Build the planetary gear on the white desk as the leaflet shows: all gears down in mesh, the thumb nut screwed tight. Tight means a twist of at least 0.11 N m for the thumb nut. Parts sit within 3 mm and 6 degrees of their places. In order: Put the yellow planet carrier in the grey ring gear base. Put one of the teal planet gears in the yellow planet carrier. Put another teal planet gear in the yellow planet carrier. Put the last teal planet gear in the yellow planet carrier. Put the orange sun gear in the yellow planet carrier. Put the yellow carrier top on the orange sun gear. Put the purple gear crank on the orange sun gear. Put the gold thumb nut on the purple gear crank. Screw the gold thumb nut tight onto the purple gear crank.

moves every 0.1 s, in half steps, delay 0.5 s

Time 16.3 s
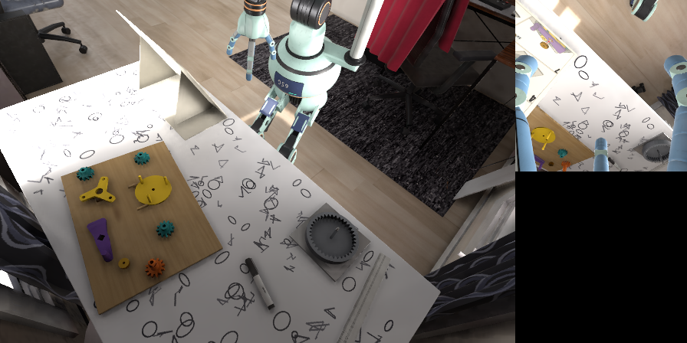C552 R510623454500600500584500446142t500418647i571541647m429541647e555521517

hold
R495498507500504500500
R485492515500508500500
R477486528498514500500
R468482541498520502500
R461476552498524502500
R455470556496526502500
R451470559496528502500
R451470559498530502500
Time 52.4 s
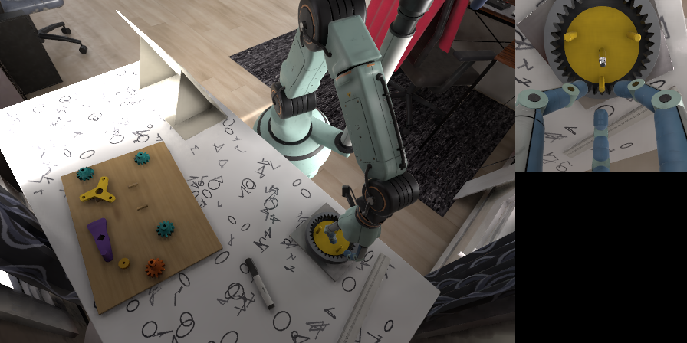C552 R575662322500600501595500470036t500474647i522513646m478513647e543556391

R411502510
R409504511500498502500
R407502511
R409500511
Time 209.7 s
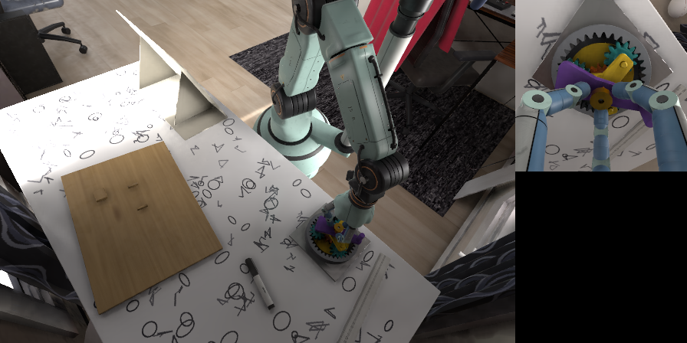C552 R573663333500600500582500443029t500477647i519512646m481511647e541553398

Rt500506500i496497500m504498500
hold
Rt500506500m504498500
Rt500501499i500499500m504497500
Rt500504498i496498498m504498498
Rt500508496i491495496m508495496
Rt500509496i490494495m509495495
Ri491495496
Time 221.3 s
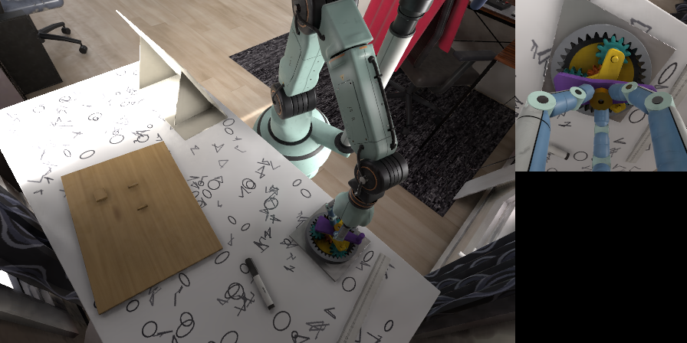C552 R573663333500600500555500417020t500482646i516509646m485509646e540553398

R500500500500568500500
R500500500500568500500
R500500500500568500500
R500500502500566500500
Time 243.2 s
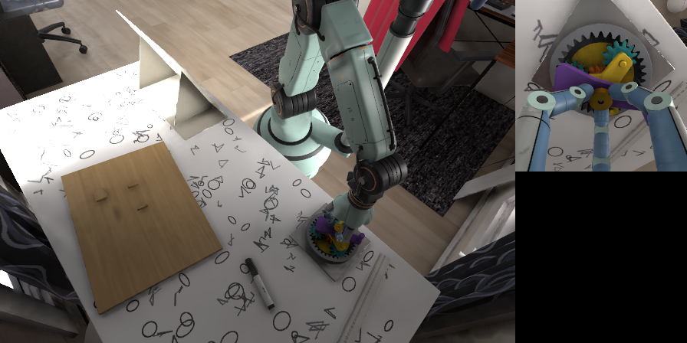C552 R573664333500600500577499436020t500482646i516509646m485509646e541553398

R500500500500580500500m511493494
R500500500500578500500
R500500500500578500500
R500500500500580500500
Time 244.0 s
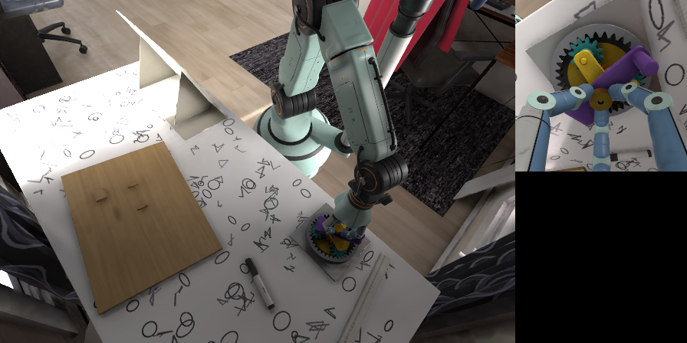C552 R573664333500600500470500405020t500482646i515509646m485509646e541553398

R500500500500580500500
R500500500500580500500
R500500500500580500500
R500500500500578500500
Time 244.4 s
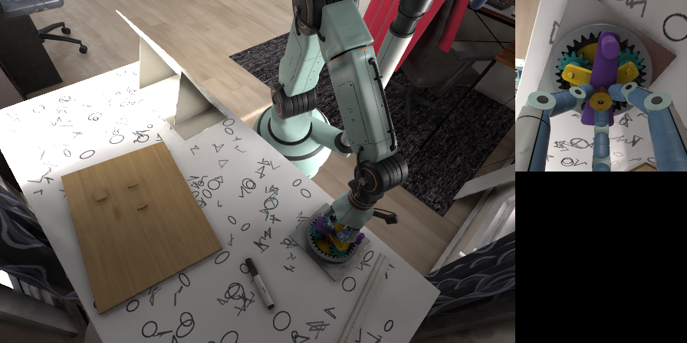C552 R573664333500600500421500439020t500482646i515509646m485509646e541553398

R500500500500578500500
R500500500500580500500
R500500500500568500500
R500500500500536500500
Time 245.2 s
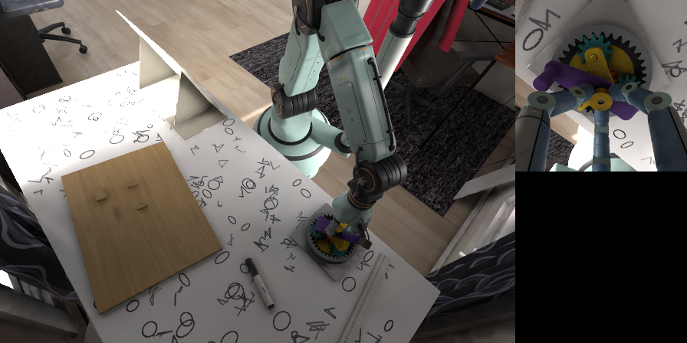C552 R573664333501600501413500550020t500482646i515509646m485509646e541553398

Rt500499500i501500500m499500500
Rt500497500i502501500m498501500
Rt500495500i504502500m496502500
hold
Ri503502500
hold
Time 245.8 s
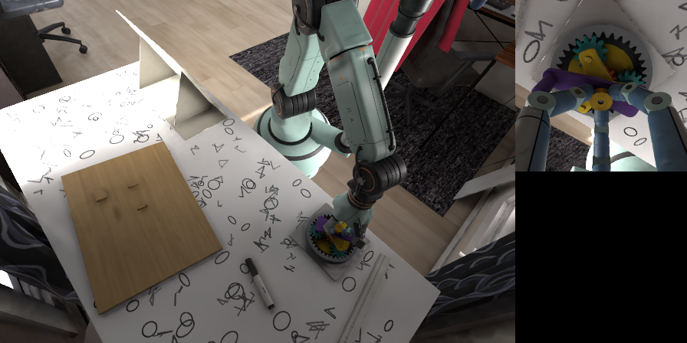C552 R573664333501600500419500558021t500482646i516510646m485510646e541553398

hold
hold
R500500500500490500500
R500500500500466500500m499500500
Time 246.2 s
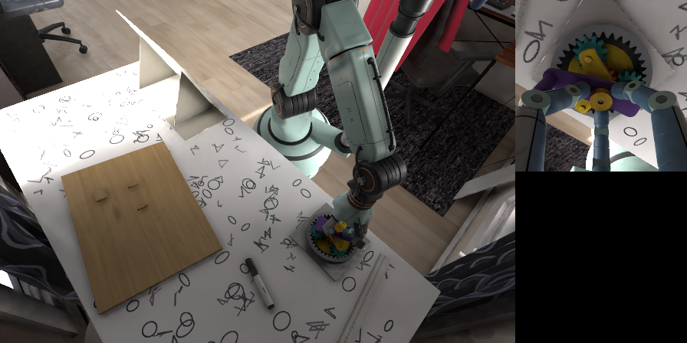C552 R573664333501600500419500558030t500477646i519511646m481512646e541553398

R500500500500448500500i501500500
R500500500500440500500t500499500
R500500500500438500500
R500500500500438500500
R500500498500438500500m499500500
R500500498500440500500
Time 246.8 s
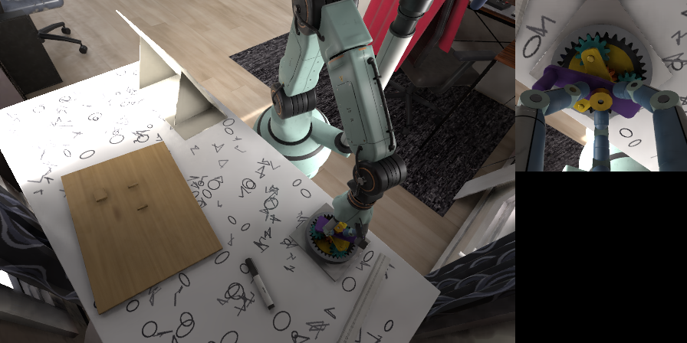C552 R573664333501600500412500548031t500476646i520512646m480512646e541553398

R502500500500440500500
R502500500500438500500
R500500500500438500500
R498500500500440498500
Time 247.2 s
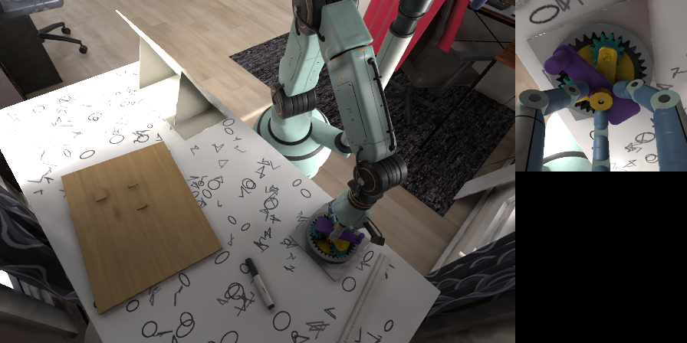C552 R573664333500600501400500504032t500476646i521512646m480512646e541553398

R498500500500440498500
R500500500500438500500
R500500500500438500500
R500500500500440500500
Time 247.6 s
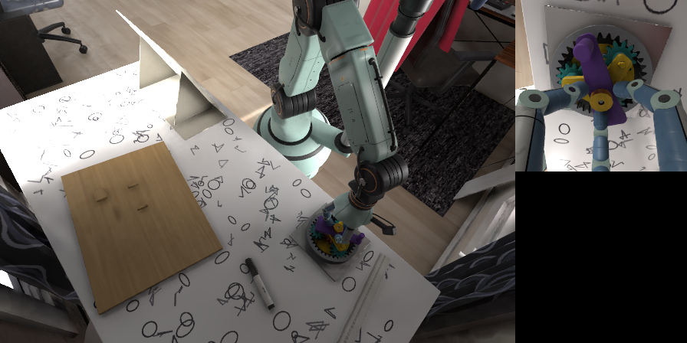C552 R573664333500600501409500459033t500476646i521512646m479512646e541553397

R500500500500440500500
R502500500500438500500
R500500500500438500500
R500500500500438500500
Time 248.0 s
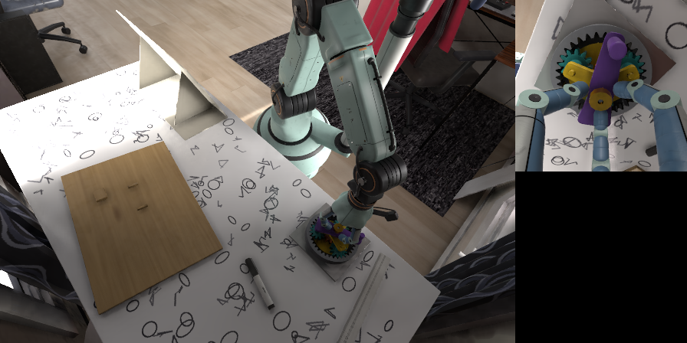C552 R573664333500600500437500422033t500476646i521512646m479512646e541553398

R500500500500438500500
R500500502500440500500
R500500502500440500500
R500500500500438500500
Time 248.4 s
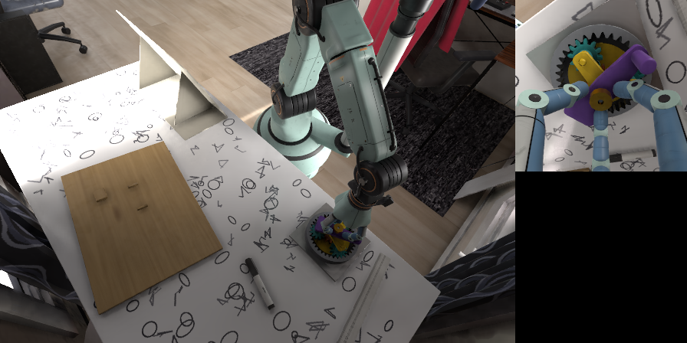C552 R573664333500600500478500402033t500476646i521512646m479512646e541553397

R500500500500438500500
R500500500500438500500
R500500500500440500500
R500500500500450500500
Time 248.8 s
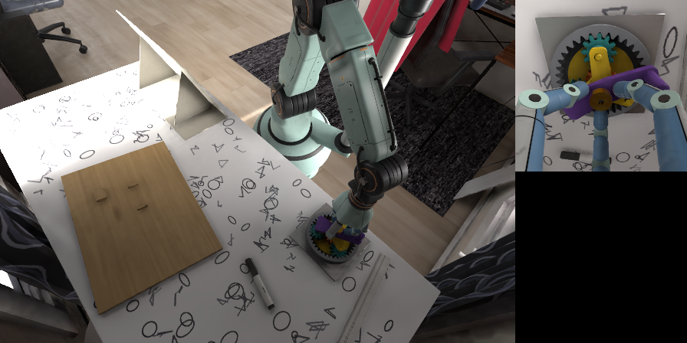C552 R573664333500600500524500403033t500476646i521512646m479512646e541553398

R500500500500472500500
hold
hold
hold
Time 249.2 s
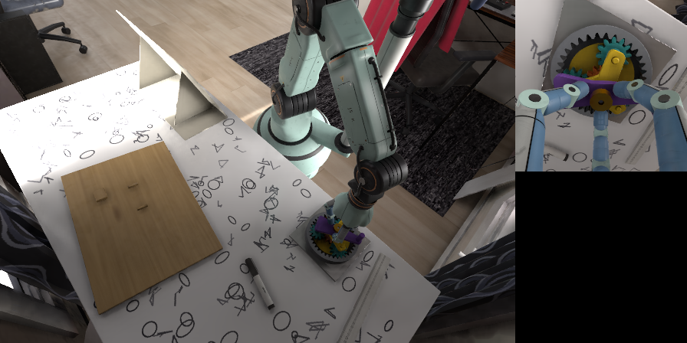C552 R573664333500600500566500425033t500476646i521512646m479512646e541553398

R500500498
hold
hold
Rt500503500i497498500m503499500
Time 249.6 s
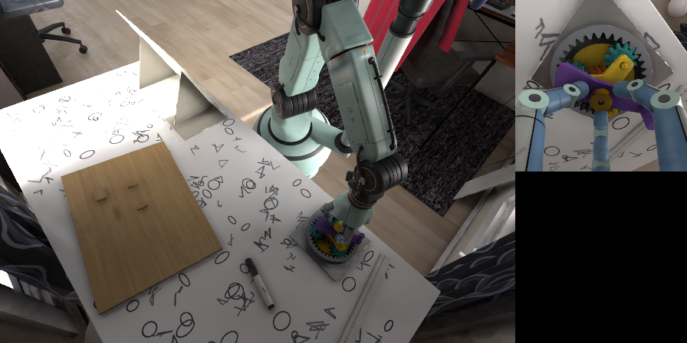C552 R573664333500600500582500442033t500476646i521512646m479512646e541553398

Rt500505500i496498500m504498500
Ri496498500
Rt500505500i496498500m504498500
Rt500505500i496498500m504498500
Rt500499500i496497500m504498500
Rt500502499i498498499m502499499
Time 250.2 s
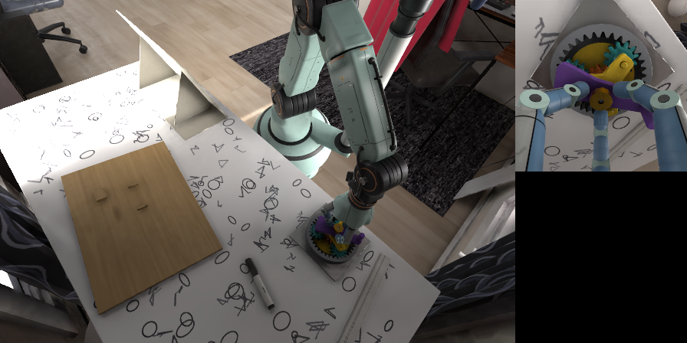C552 R573664333500600500581500442030t500477646i520512646m480511646e541553398

R500502500t500506497i493496496m507496496
Rt500510496i489493494m511494494
Rt500510495i488493493m512493493
Rm511493494
hold
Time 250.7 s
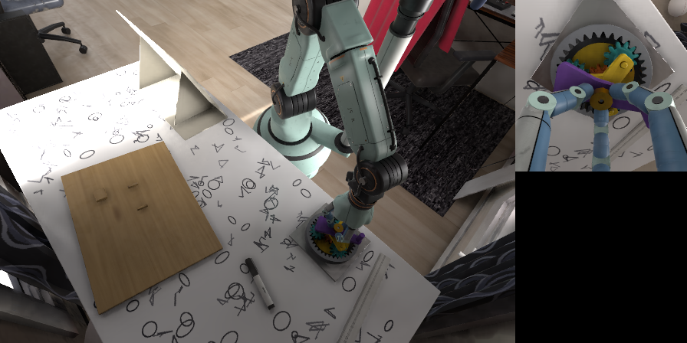C552 R573664333500600500581500442022t500481647i516510647m484510647e541553398

Rt500509496i489493494
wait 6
R500500500500512500500
R500500500500542500500
R500498500500568500500
R498500500500580500500
R498500500500580500500
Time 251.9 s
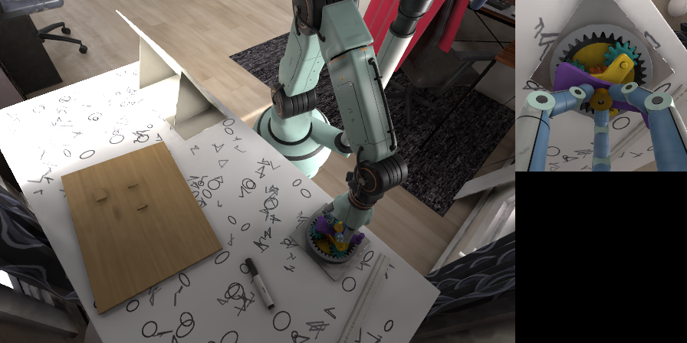C552 R573664333500600500581500442020t500482646i515509646m485509646e541553398

R500498500500578500500
R500500500500578500500
R500500500500580500500
R500500500500580500500
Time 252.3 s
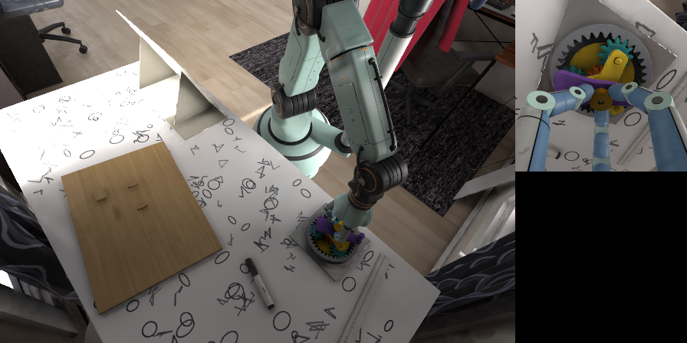C552 R573664333500600500562500421020t500482646i515509646m485509646e541553398

R500500500500580500500
R500498502500580500500
R500500502500580500500
R500500500500580500500
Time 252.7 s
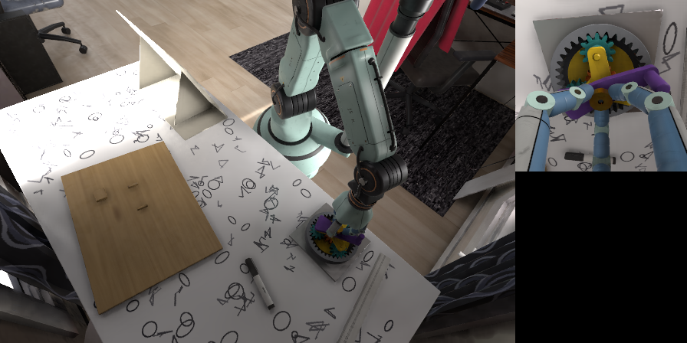C552 R573664333500600500507500400020t500482646i515509646m485509646e541553397

R500498500500578500500
R500500500500580500500
R500500500500580500500
R500500500500580500500
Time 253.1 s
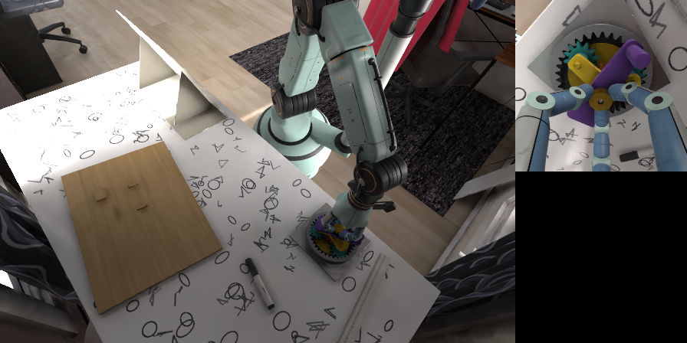C552 R573664333500600500449500414020t500482646i515509646m485510646e541553397

R500500500500580500500
R500500502500578500500
R500500500500578500500
R500500500500578500500i488495494
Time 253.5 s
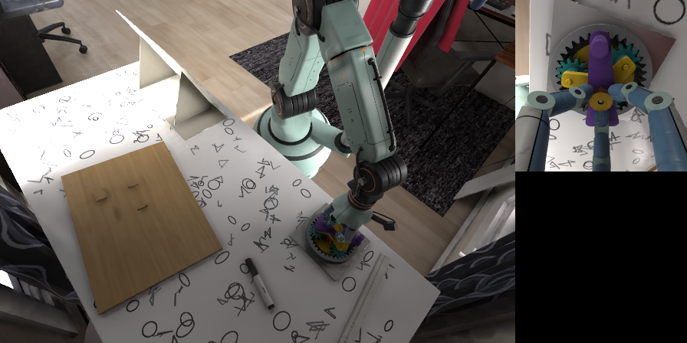C552 R573664333500600500410500457020t500482646i515509646m485510646e541553397

R500500500500568500500
R500500500500538500500
hold
hold
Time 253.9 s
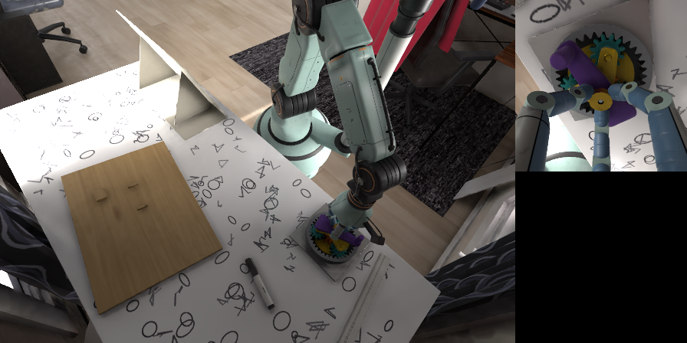C552 R573664333501600500401501516020t500482646i515509646m485510646e541553398

R500500500500500500500t500508497i490495496m508493496
Rt500503498i496498498m504497498
Rt500499500i501500500m499500500
Rt500497500i502501500m498502500
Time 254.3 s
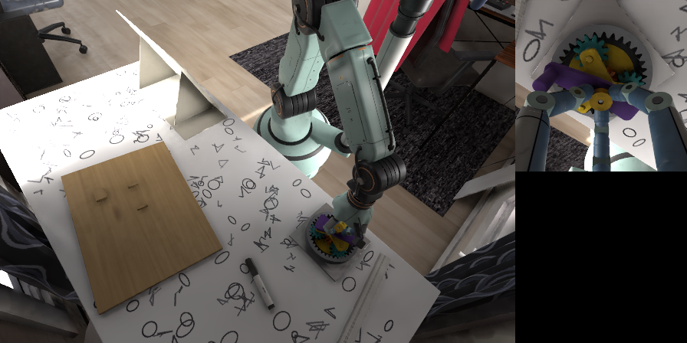C552 R573664333501600500418501558020t500482646i515509646m485509646e540553398

Rt500496500i504502500m496502500
Ri503502500m497502500
hold
hold
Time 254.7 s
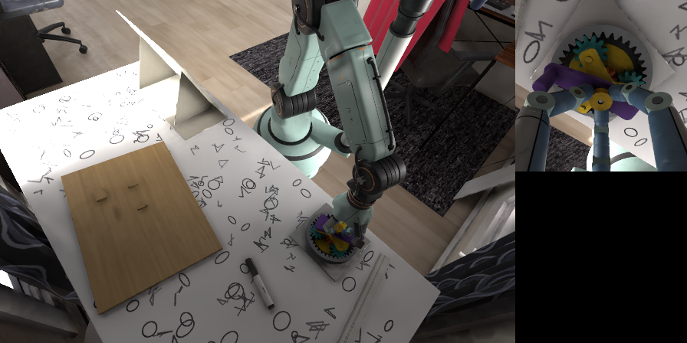C552 R573664333501600500419501558021t500481646i515510646m485509646e540553398

hold
Ri501501500
hold
hold
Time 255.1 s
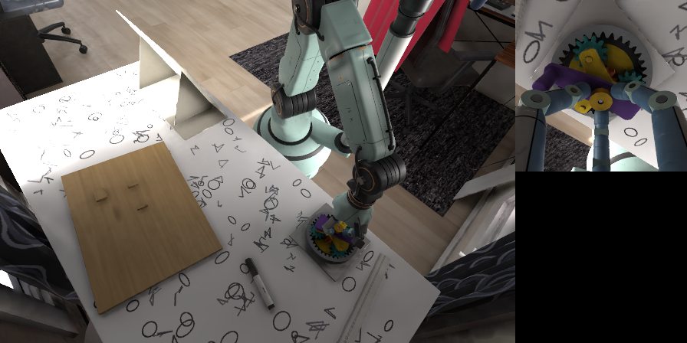C552 R573664333501600500419501558028t500477646i519511646m481511646e540553398

R500500500500490500500
R500500500500466500500
R500500500500448500500
R500500500500440500500
R500500498500438500500
R500500498500438500500
R500500500500440500500
R500500500500440500500
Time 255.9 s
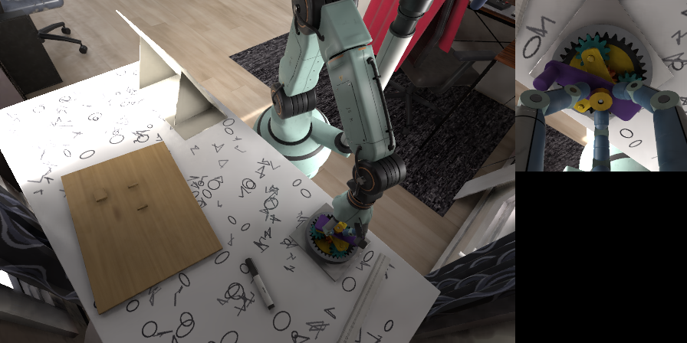C552 R573664333501600500413501549030t500477646i520512646m481512646e540553398

R500500500500438500500
R500502500500438500500
R500500500500438500500
R500500500500438500500
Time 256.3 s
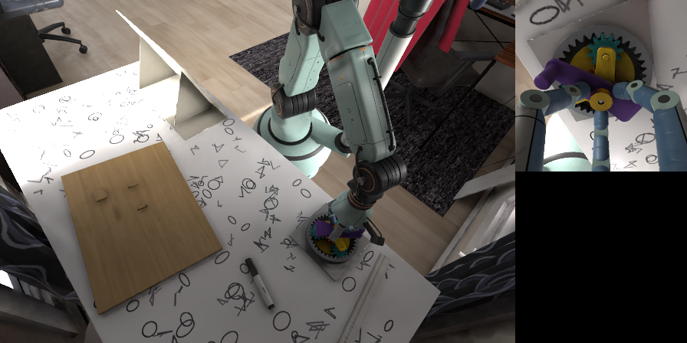C552 R573664333501600500400501505030t500477646i520512646m480512646e541553398

R500500498500438498500m502501499
R500500498500438498500
R500500500500438500500
R502502500500440502500t500499500m500500501
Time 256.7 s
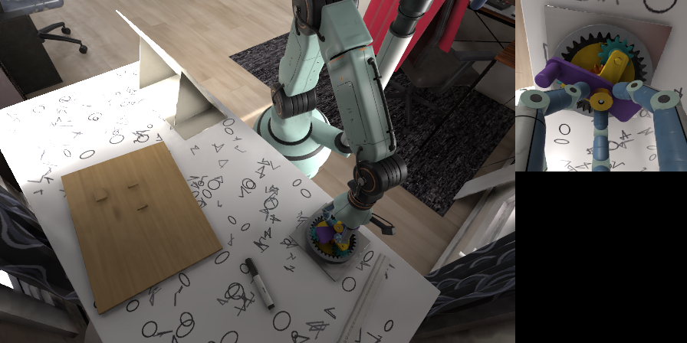C552 R573664333500600500409500460031t500477646i520512646m479512646e541553398

R502502500500440500500i501500501m498500501
R500500500500440500500
R498500500500438500500t500499501
R500500500500438500500
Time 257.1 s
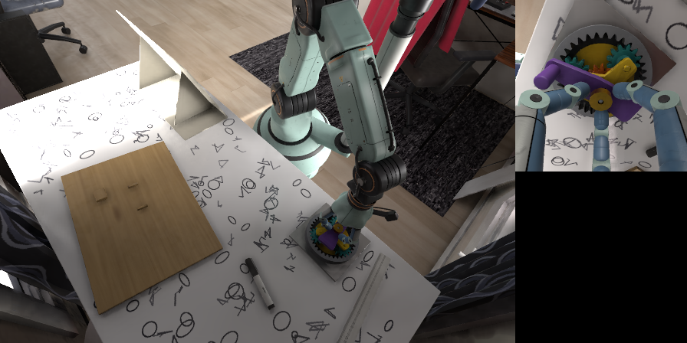C552 R573664333501600501437501422030t500477646i520512646m481512646e541553398

R500500500500438500500m499500501
R500500500500438500500
R500500500500438500500
R500502500500440500500
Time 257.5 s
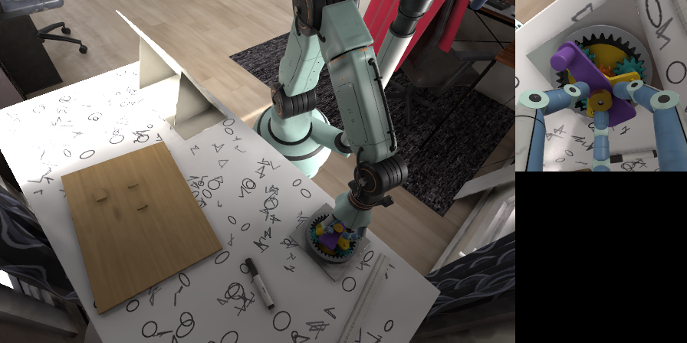C552 R573664333500600501477501403031t500476646i520513646m480512646e541553397

R500502500500440500500m500501500
R500500500502438500500
R500500500502438500500
R500502500500448500500
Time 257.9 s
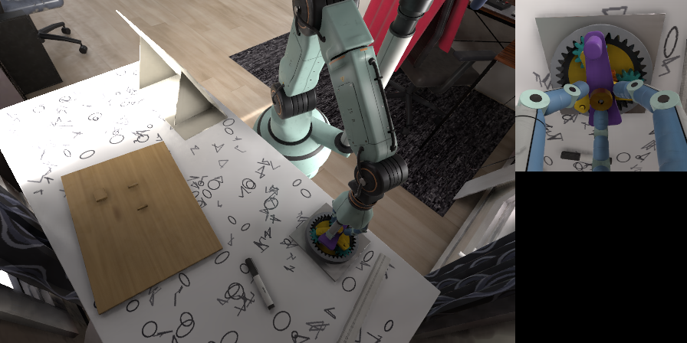C552 R573664333500600500524501403032t500476647i521512647m479512647e541553397

R500502500500472500500i500498500
Ri500498499
Rm500501500
Ri500498499
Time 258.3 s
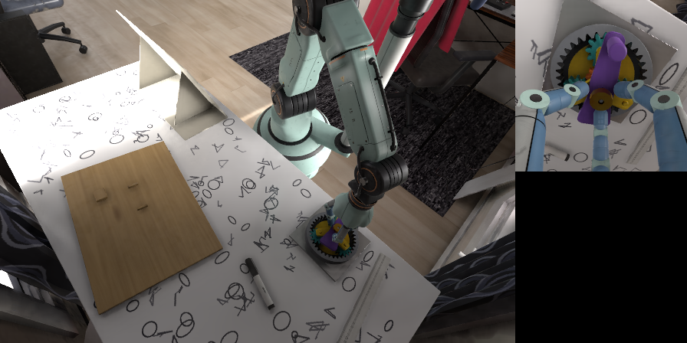C552 R573664333500600501565501424033t500476647i521513647m479512647e541553397

hold
R500500502i499498499m499501500
Ri499498499
hold
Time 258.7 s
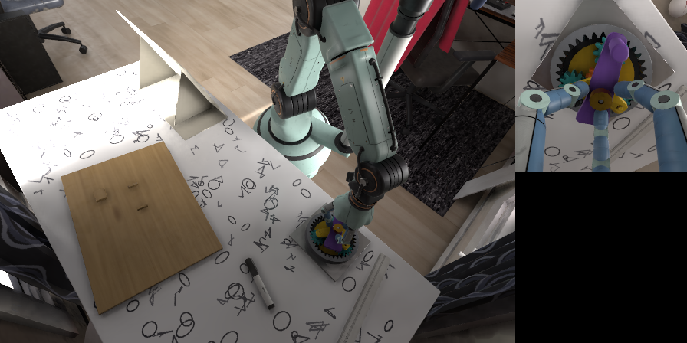C552 R573664333499600501581501442033t500476647i521513647m479512647e541553397

hold
Rt500506499i501500500m503497500
Rt500506500
Rt500505500m503497500
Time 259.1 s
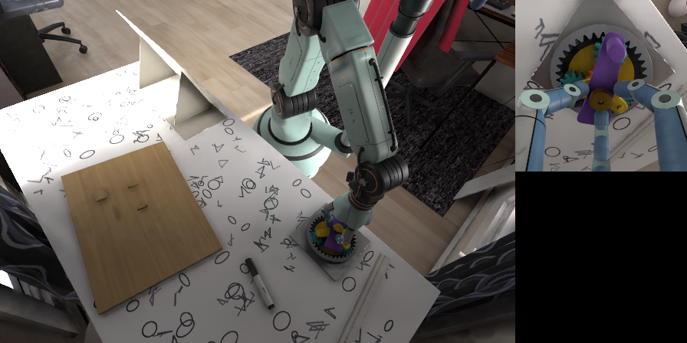C552 R573664333499600501581501442033t500476647i521513646m479513646e541553397

Rt500505500i501501500m504498500
Rt500501500m504498501
Rm504498500
Rt500504498i496498499m504498498
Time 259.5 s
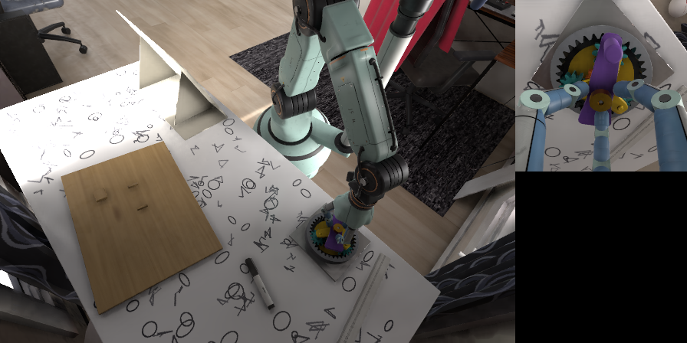C552 R573664333499600501581501442032t500477647i521512646m479513646e541553397

R500502500t500508496i491495497m508495495
Rt500510496i489494496m510494494
R500500500
Rt500509496
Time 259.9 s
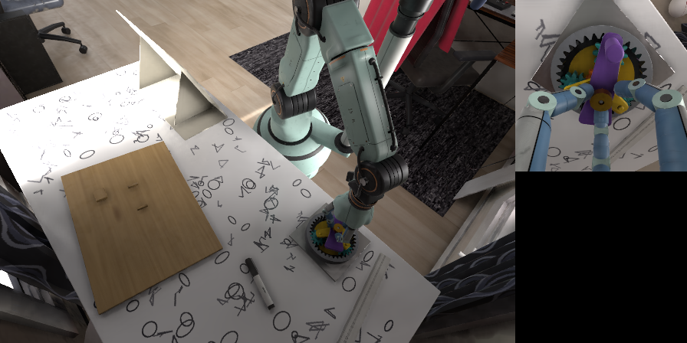C552 R573664333499600501581501442027t500482647i522513646m482510647e541553397

hold
hold
Rt500510496i492492496
Rm510494495
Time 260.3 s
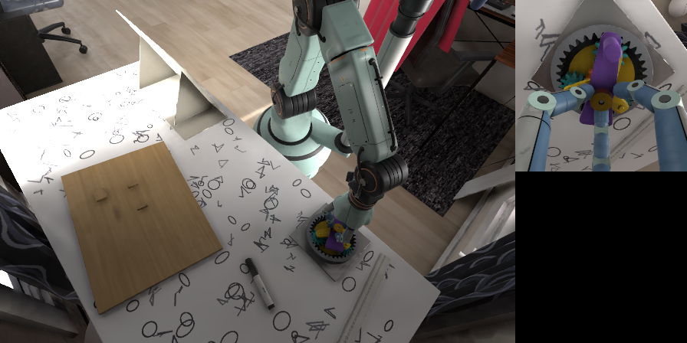C552 R573664333499600501581501442024t500482646i520513646m484510646e541553397

hold
Rt500510495
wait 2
R500500500500512500500
R500500500500542500500
R500500500500568500500
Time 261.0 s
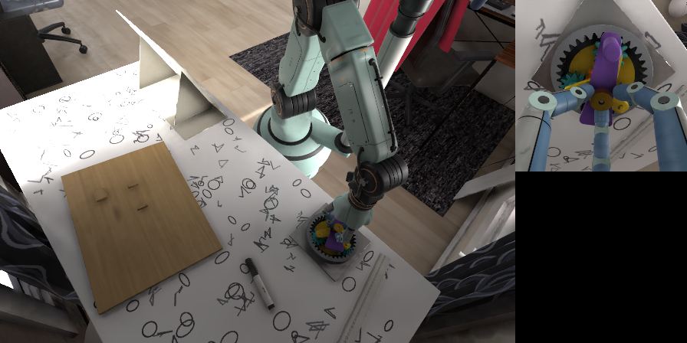C552 R573664333499600501581501442023t500482647i518514646m485510646e541553397

R500500502500578500500
R500500502500582500500m508492495
R500500500500580500500
R500500500500580500500
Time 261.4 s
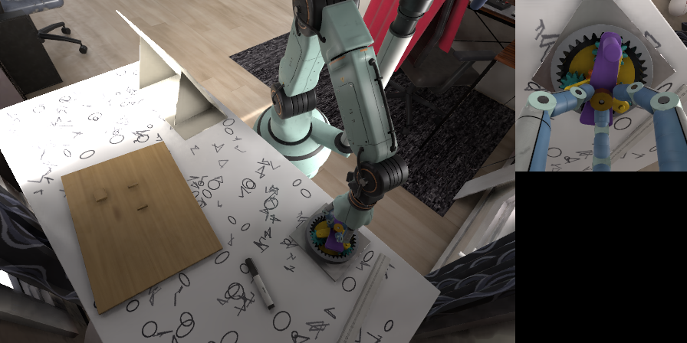C552 R573664333499600501579501439023t500482646i518514646m485510646e541553397

R500498500500580500500
R500498500500580500500
R502500500500580502500
R500500500500578502500
